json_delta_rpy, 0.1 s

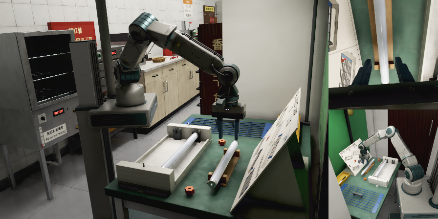R 494 -404 95, -1 -1 -100, -94 35 0, 46. Base. Camera 359 -1363 485, -9 96 -28, 99 8 -7

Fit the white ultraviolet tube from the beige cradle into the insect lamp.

{"arm": {"position": {"x": -5.1, "y": -12.8, "z": -12.4}, "rotation": {"roll": 0.1, "pitch": -0.2, "yaw": -0.2}}}
